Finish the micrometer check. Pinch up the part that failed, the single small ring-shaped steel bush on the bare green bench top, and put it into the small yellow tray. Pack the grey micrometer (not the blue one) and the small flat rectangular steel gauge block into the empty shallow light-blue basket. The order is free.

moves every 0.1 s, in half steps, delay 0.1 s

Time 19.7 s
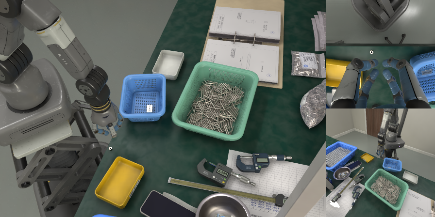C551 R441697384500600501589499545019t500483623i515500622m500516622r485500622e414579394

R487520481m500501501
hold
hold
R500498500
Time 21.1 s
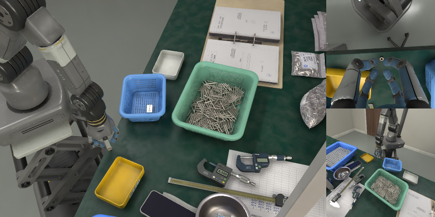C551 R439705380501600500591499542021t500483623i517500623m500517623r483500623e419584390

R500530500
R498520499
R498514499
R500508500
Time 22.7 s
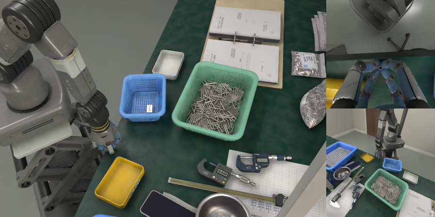C551 R440709381501600500591499542007t500490622i510500622m500510622r490500622e422586389

R501458494
R514462467
R526470435499500502500
R534480414
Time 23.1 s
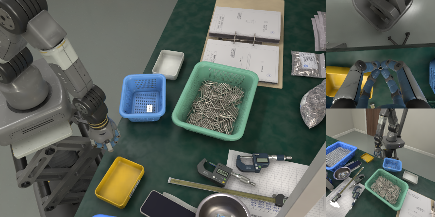C551 R442701374500600500591500542007t500490622i510500622m500510622r490500622e417583388

R535488408
R534492414
R529494425
R523494442
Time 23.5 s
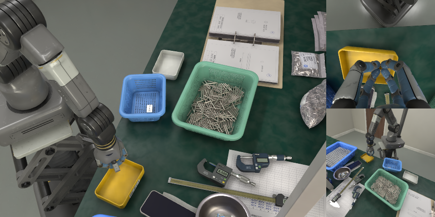C551 R450700355500600501591500542007t500490622i510500622m500510622r490500622e417588379

R515496458
R508496479
R503498495
R500498500
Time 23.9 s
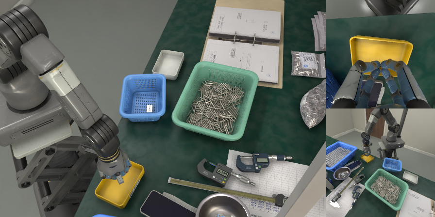C551 R452699349500600500591500542007t500490622i510500622m500510622r490500622e418590377

hold
hold
hold
R496522500
R494544499
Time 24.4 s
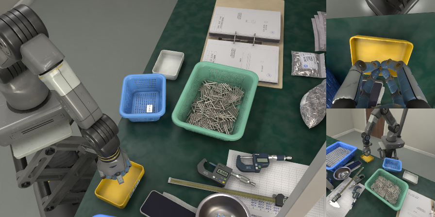C551 R452701350500600500591500542007t500490622i510500622m500510622r490500622e419591376

R496544500
R498534499
R497524501
R497516501
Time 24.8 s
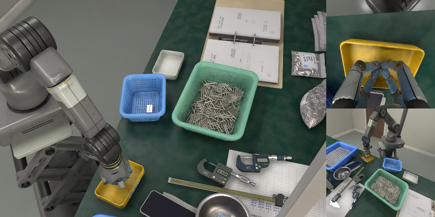C551 R451709349500600500591500542007t500490622i510500622m500510622r490500622e421596374

R497508501
hold
R500498500
hold
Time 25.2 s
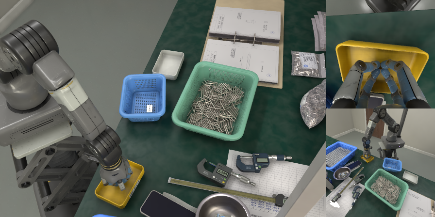C551 R451711349500600500591500542007t500490622i510500622m500510622r490500622e422597373

Ri497500499m500498499r502500499
Rt500501500i499500500m500499500r501500500
Rt500499500i501500500m500501500r499500500
Rt500497500i503500500m500503500r497500500
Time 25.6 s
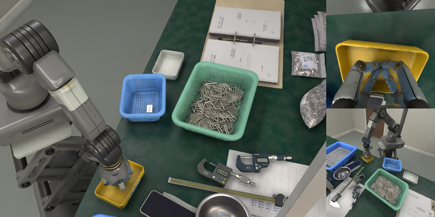C551 R451711350500600500591500542008t500489622i511500622m500511622r489500622e422597373

hold
hold
Rt500498500i502500500m500502500r498500500
Rt500498501i502500501m500502501r498500501
Ri502500501m500502501
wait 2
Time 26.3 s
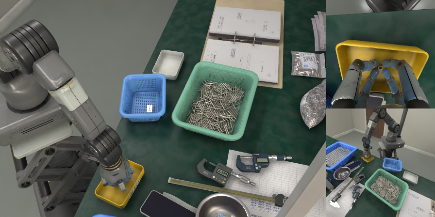C551 R451711350500600500591500542016t500485623i515500623m500515623r485500623e422597373

R498480499t500493500i506500500m500506500r494500500
R500460500t500481500i516500500m500515500r485500500
R514446502500494500500t500485500
R531440504501486498500t500492500
